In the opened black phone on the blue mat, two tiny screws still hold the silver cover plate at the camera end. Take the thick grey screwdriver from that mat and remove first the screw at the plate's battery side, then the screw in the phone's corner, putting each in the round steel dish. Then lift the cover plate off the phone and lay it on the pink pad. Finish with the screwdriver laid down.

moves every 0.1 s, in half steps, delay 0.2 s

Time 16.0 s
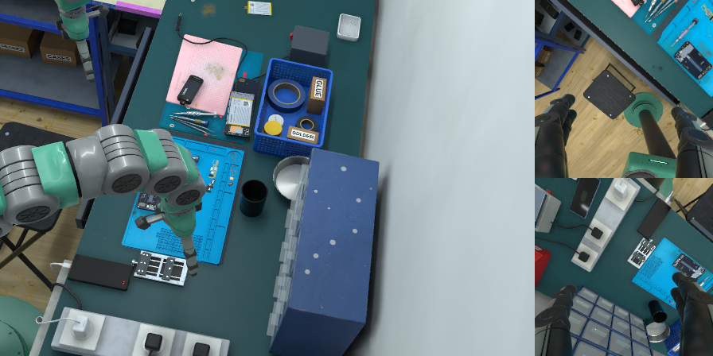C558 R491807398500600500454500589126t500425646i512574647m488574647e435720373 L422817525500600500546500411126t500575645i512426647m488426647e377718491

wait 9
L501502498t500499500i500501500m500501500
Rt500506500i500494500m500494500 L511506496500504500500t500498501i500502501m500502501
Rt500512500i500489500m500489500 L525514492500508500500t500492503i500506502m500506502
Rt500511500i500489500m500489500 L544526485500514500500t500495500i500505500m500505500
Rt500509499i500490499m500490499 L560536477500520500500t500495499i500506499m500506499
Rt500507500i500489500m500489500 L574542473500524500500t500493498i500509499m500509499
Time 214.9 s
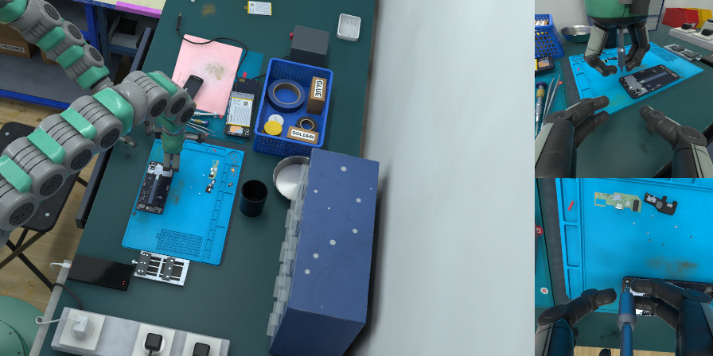C558 R482876491499600500485500401016t500482630i512516631m488516631e444781447 L459873506566551445436500424040t500529645i512472646m488472647e372789542

R503506497498530499500
hold
R500506500500500500500
hold
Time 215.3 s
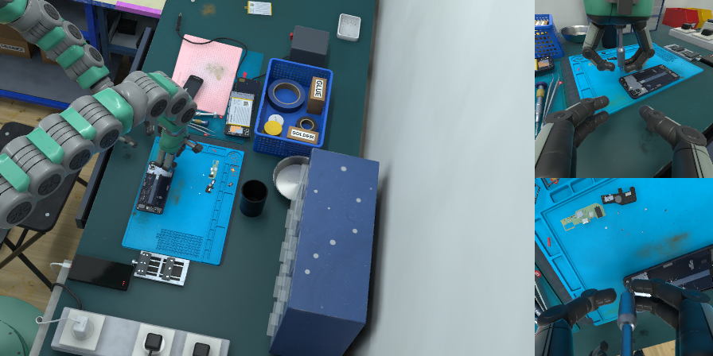C558 R482876490499600500452500412016t500482630i512516631m488516631e444781447 L459873506566551445436500424040t500529645i512472646m488472647e372789542

Rt500505500i500495500m500495500
hold
Ri500495500m500495500
Rt500504500i500495500m500495500
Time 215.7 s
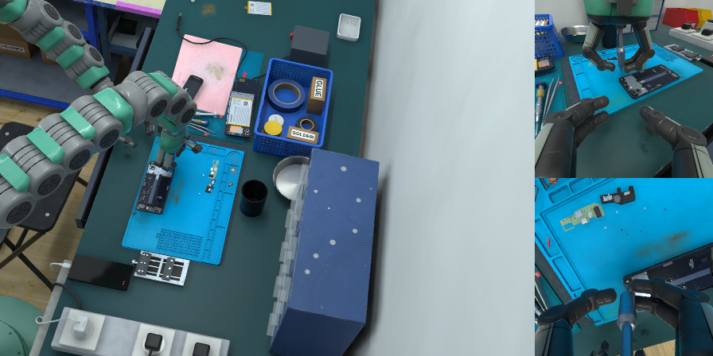C558 R482876491499600500452500412012t500485630i512514631m488514631e444781447 L459873506566552445436500424040t500529645i512472646m488472647e372789542

Ri500495500m500497500
Rt500504500i500495500m500500499
Rt500500499i500499499m500499499
R501508498t500501498i500499498m500497498
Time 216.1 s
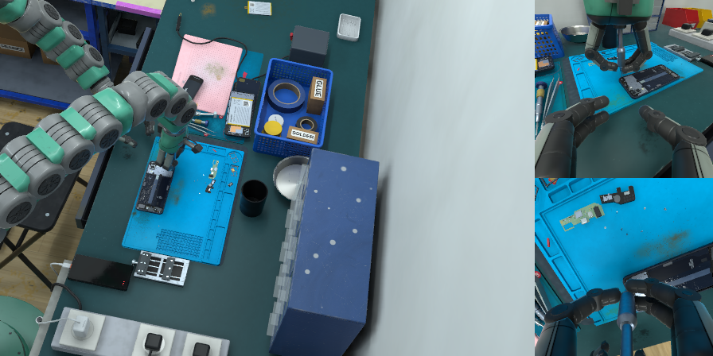C558 R482876491499600500452500412003t500489630i512509631m488510631e444781447 L459873506566552445436500424040t500529645i512472646m488472647e372789542

Rt500502497i500498498m500496498
hold
R501506498500486500500m500496499
R500506500500456500500
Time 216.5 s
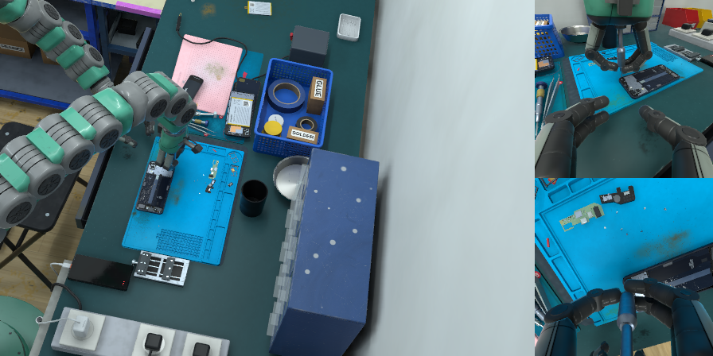C558 R482876490499600500452500412003t500489629i512508630m488510631e444781447 L459873506566552445436500424040t500529645i512472646m488472647e372789542

R499508502500434500500t500503499
R497508500500426500500
R498508499500424500500
R498508499500422500500
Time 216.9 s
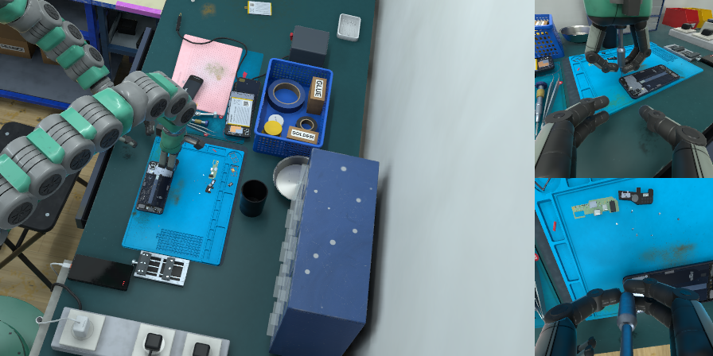C558 R482876491499600500483500401002t500489629i512508630m488509631e444781447 L459873506566552445436500424040t500529645i512472646m488472647e372789542

R497508497500422500500
R498506496500424500500
R498506496500424500500
R501508496502424501500
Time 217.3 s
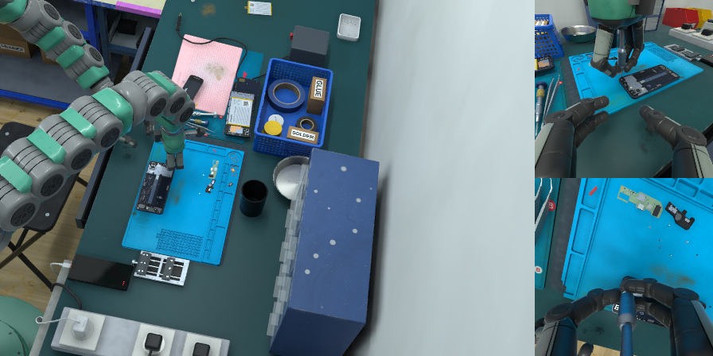C558 R481876490500600500538500407002t500489629i512508630m488509631e444780446 L459873506566551445436500424040t500529645i512472646m488472647e372789542

R498508496502422501500
R499508494500422500500
R501508496500424500500
R501508496500424500500
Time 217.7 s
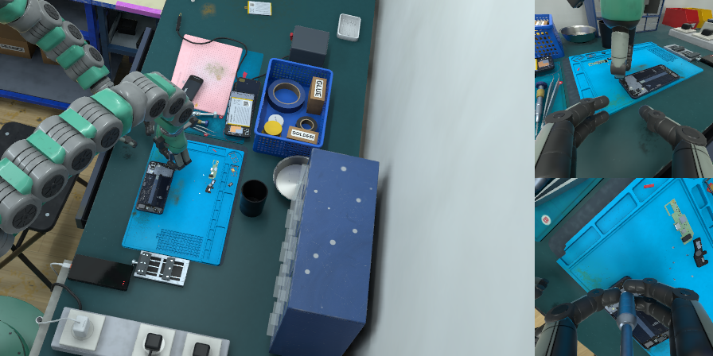C558 R480876490500600500581500441002t500489630i512508630m488508631e444779445 L459873506566551445436500424040t500529645i512472646m488472647e372789542

R499508494500424500500
R501508493500424500500
R502508494499422502500
R502510494499422502500
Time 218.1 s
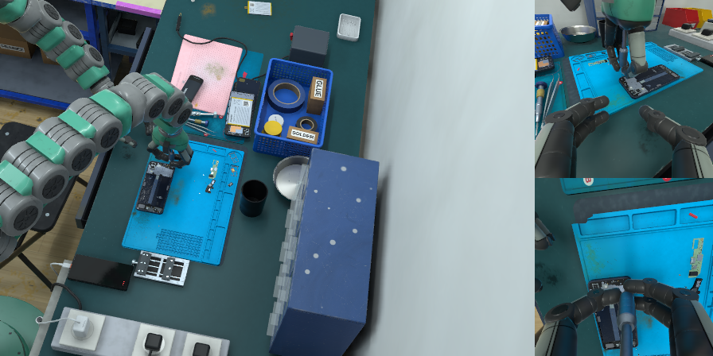C558 R480876489500600501600500492001t500489630i512508630m488508631e444779444 L459873506566551445436500424040t500529645i512472646m488472647e372789542

R502510494500424500500
R505508494500424500500
R504508495499424502500
R504508495499424502500
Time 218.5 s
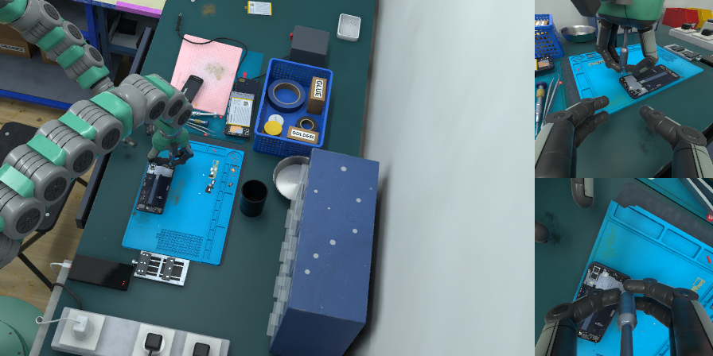C558 R480876488500600501589499545001t500489630i512508630m488508631e445779443 L459873506566551445436500424040t500529645i512472646m488472647e372789542

R505508497500422500500
R505508497500422500500
R505508497500424500500
R507506498500424500500
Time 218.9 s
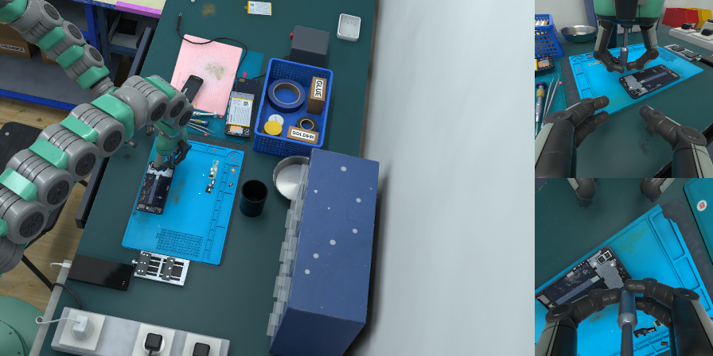C558 R481876488500600500558500581001t500490630i512508631m488508631e446780442 L459873506566552445436500424040t500529645i512472646m488472647e372789542

R506506499500424500500
R506506499500424500500t500503498i500496498m500497498
R506508499499424502500
R506506499499422502500
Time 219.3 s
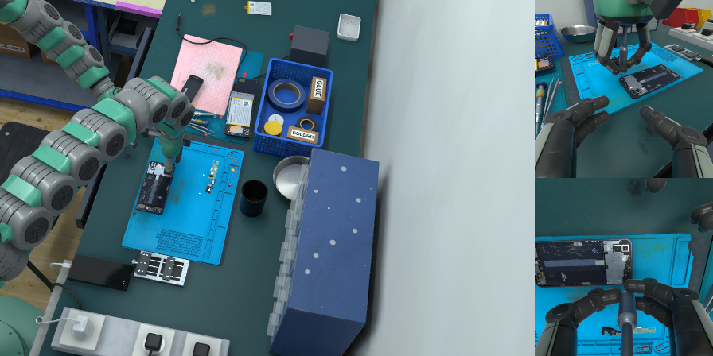C558 R482876488500600501507499600001t500490630i512508631m488508631e447782440 L459873506566552445436500424040t500529645i512472646m488472647e372789542

R504506501500422500500
R504506501500424500500
R503504503502424501500
R503506503502424501500
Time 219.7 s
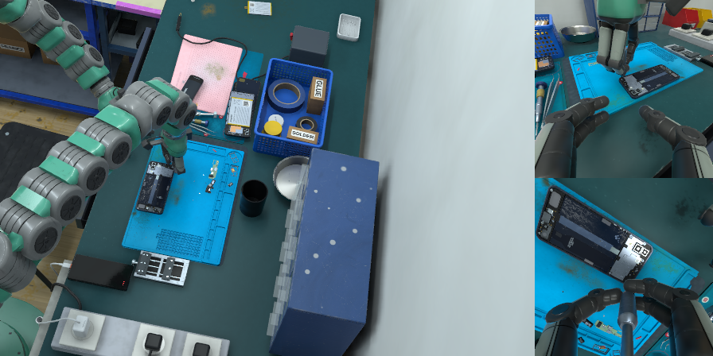C558 R483876488500600500453500588000t500490629i512508631m488508631e450786438 L459873506566552445436500424040t500529645i512472646m488472647e372789542

R502506504502422501500
R500504503500422500500
R502504504500424500500
R500504503500424500500
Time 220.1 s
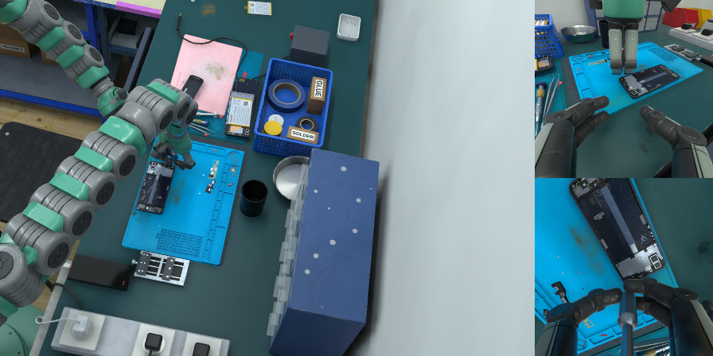C558 R483876489499600500411499545000t500490629i512507631m488508631e453795435 L459873506566552445436500424040t500529645i512472646m488472647e372789542

R500504503502424501500
R500504503502424501500
R499502502500424500500
R499502502501422498500
